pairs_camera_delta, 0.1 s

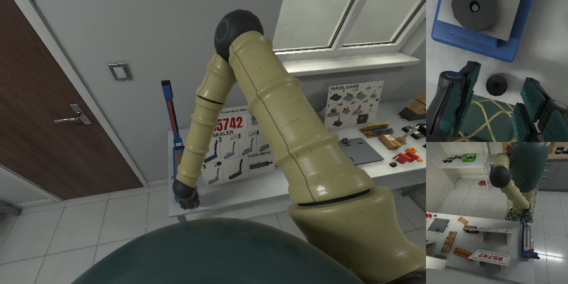R -108 289 789, -2 55 83, 98 -14 12, 47. Base. Head -8 49. Camera 849, 0 -66 -76

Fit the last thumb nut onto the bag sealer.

position x=+1 y=+13 z=+13 grip=-8 | base forward=+0 left=+0 turn_left=+0.0 | head pan=-0.1 tilt=-0.1
